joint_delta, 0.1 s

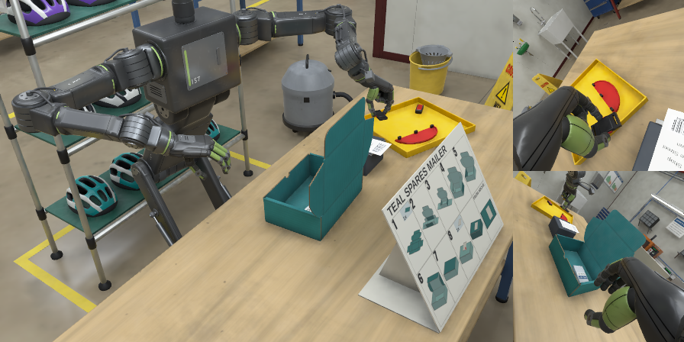R joints 105 85 -108 114 -51 40 132, 432 -262 1042, 19 29 -94, 50 79 34, 42, tips 15 18 124, 20 75 125, 4 75 125, -13 76 122, -27 78 109. L joints 87 57 -90 106 52 -101 110, 500 355 980, 1 0 -100, -45 -89 0, 12, tips 15 -28 124, 16 -65 125, 7 -45 63, -10 -42 56, -22 -42 51. Torso joints 442. Base. Camera 1346 -911 1768, -63 55 -55, 69 72 -7

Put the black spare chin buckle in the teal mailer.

R501500501500500501502501t500500500i500500500m500500500r500500500l500499500 L516450486546514478528488t502480493i503520493m500500500r499500500l501501500 T499 B500500500
